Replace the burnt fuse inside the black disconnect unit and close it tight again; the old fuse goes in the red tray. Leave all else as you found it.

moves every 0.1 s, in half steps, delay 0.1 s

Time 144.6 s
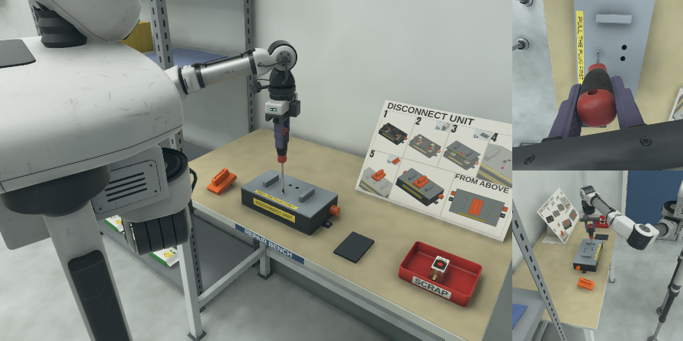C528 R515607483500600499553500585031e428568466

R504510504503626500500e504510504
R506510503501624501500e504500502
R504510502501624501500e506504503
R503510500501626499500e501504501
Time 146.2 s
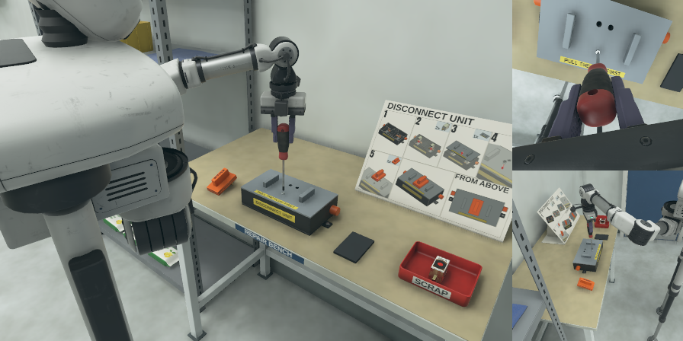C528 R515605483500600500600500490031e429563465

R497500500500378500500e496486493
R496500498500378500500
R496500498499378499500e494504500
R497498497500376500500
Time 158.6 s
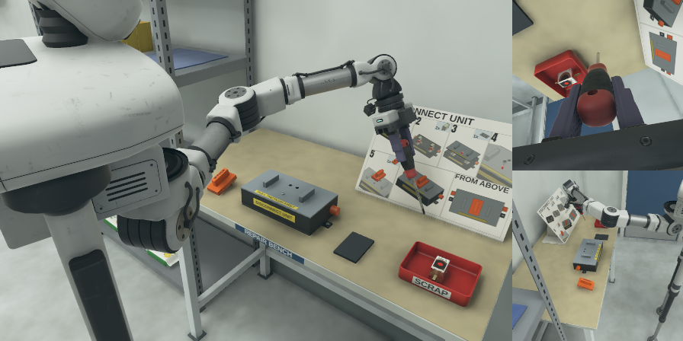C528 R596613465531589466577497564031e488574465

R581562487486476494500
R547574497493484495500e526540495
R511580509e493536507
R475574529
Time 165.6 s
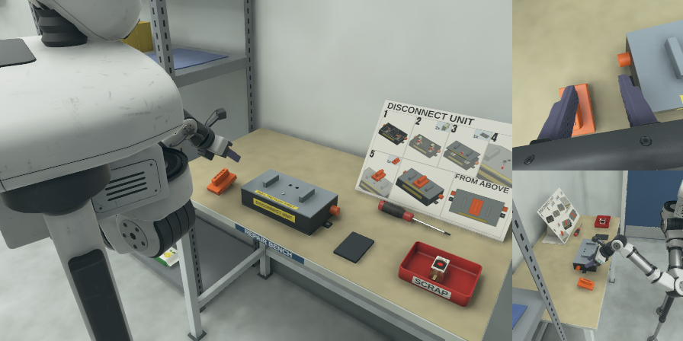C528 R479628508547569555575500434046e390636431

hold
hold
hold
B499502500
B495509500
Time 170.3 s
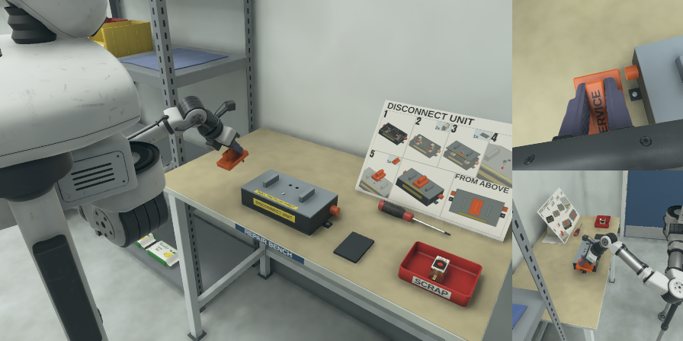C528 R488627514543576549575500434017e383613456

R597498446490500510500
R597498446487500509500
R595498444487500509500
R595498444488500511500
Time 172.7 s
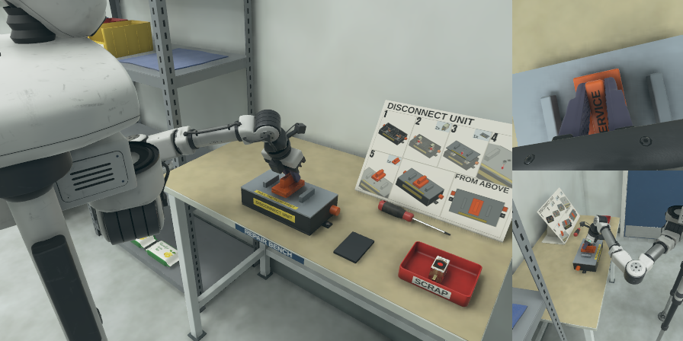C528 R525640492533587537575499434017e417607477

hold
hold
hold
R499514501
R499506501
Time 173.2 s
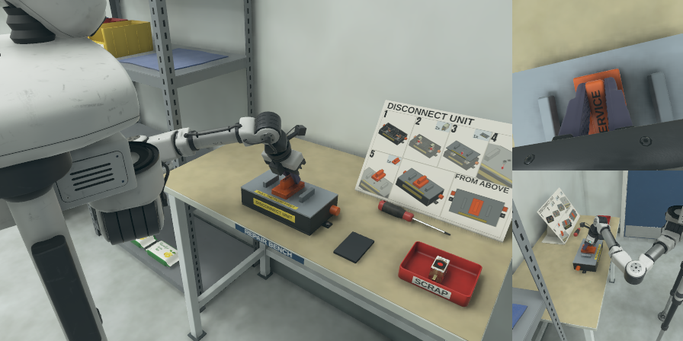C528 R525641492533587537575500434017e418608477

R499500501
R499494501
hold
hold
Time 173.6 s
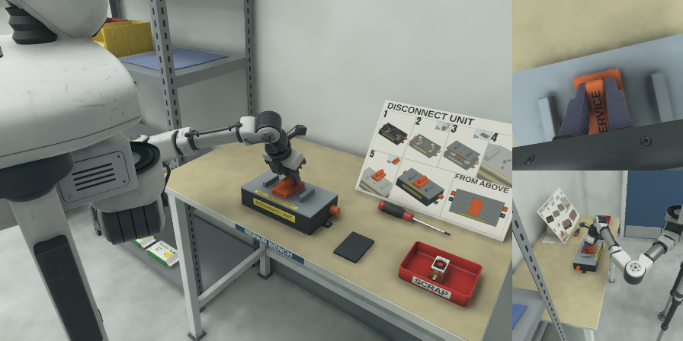C528 R525641492532588536575500434017e418608477

R499494501500500500540
R497494500500500500540
R497494500500500500540
R497494500500498500540
R500500500500500500530
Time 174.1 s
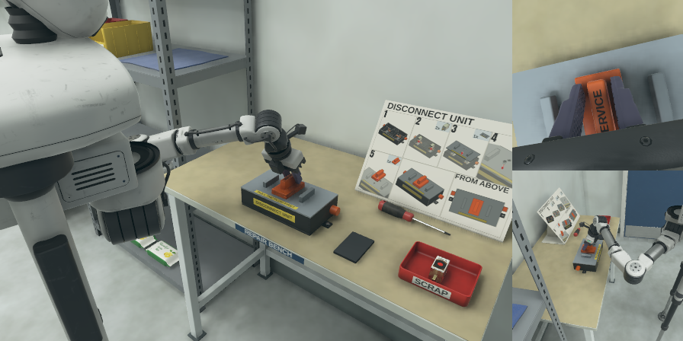C528 R524640492532588536575500434044e418607477

R501502501
R500502500500500500500
hold
R500496500
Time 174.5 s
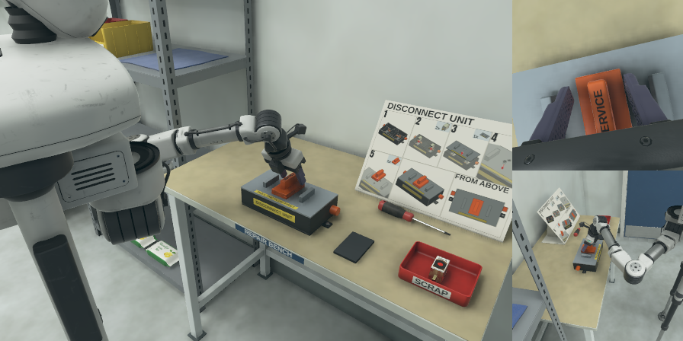C528 R525640492532588536575500434060e418607477

R499480499
R499460496
R493438490
R486424483
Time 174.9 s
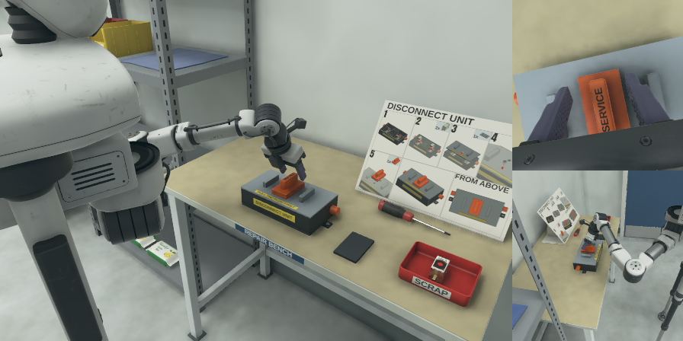C528 R524633491532588536575500434060e418603477

R473418465e489452500
R461420452e477456496
R455430449e473462495
R458442452499502501500
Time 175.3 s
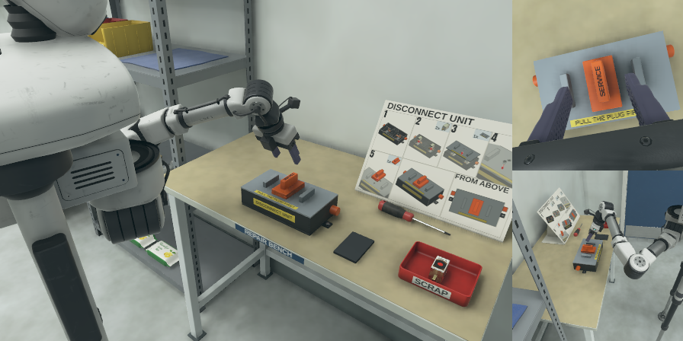C528 R517616483532587536575500434060e414595477

R467454465
R478470474
R491486487
R497496497
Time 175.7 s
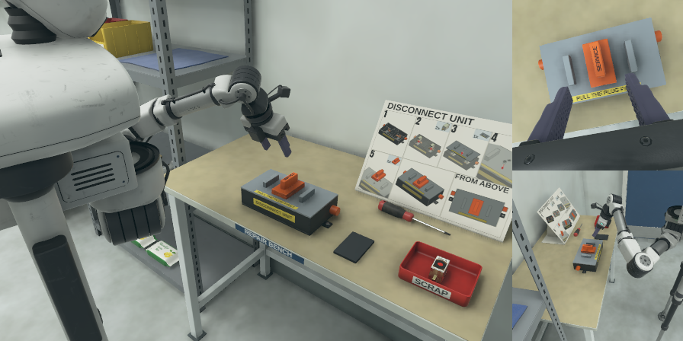C528 R512609477532588536575500434060e412591476

hold
hold
hold
hold
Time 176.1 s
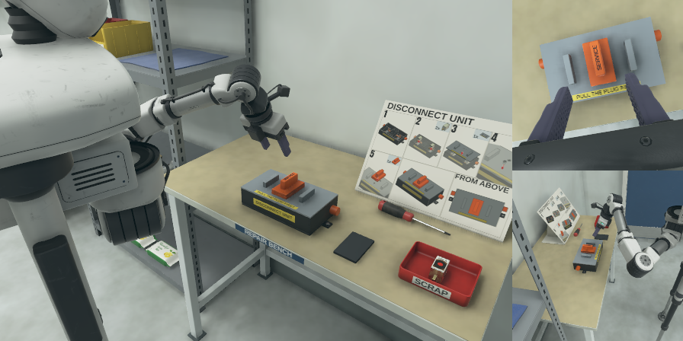C528 R512609477532588536575500434060e412591476

hold
hold
hold
hold
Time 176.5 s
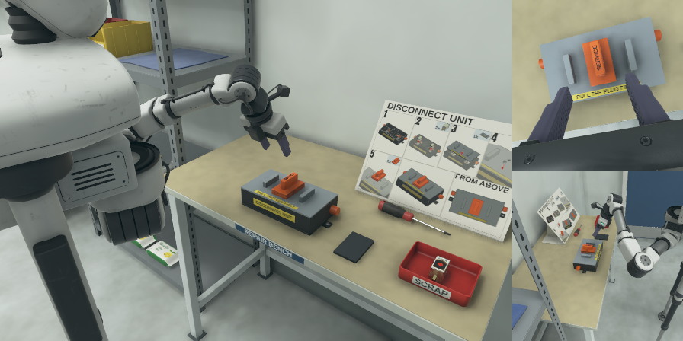C528 R512609477532588536575500434060e412591476

done
